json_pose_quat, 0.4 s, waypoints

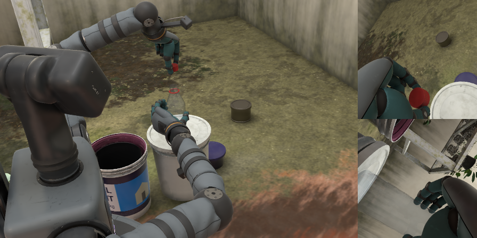R 360 401 337, 62 78 -9, -79 62 -1, 51, tips 14 14 124, 20 80 125, 4 80 125, -13 80 121, -27 78 109. L 383 474 453, 0 0 -100, -58 -81 0, 14, tips 16 -28 124, 16 -69 125, 6 -46 63, -10 -43 56, -22 -41 51. Camera 132 -583 927, 20 83 -52, 95 -28 -9
{"right": {"position": [0.360, 0.401, 0.337], "rotation": [0.607, -0.326, 0.663, 0.292], "gripper": 0.051, "thumb": [0.014, 0.014, 0.124], "index": [0.020, 0.080, 0.125], "middle": [0.004, 0.080, 0.125], "ring": [-0.013, 0.080, 0.121], "little": [-0.027, 0.078, 0.109]}, "left": {"position": [0.383, 0.474, 0.453], "rotation": [0.001, -0.953, 0.304, 0.000], "gripper": 0.014, "thumb": [0.016, -0.028, 0.124], "index": [0.016, -0.069, 0.125], "middle": [0.006, -0.046, 0.063], "ring": [-0.010, -0.043, 0.056], "little": [-0.022, -0.041, 0.051]}}

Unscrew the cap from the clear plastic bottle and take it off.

{"right": {"position": [0.360, 0.401, 0.336], "rotation": [0.607, -0.325, 0.664, 0.292], "gripper": 0.036, "thumb": [0.017, 0.034, 0.121], "index": [0.020, 0.070, 0.124], "middle": [0.004, 0.075, 0.124], "ring": [-0.012, 0.076, 0.120], "little": [-0.027, 0.077, 0.109]}, "left": {"position": [0.390, 0.500, 0.424], "rotation": [0.004, -0.862, 0.508, -0.001], "gripper": 0.000, "thumb": [0.017, -0.037, 0.122], "index": [0.017, -0.060, 0.123], "ring": [-0.010, -0.043, 0.057]}}
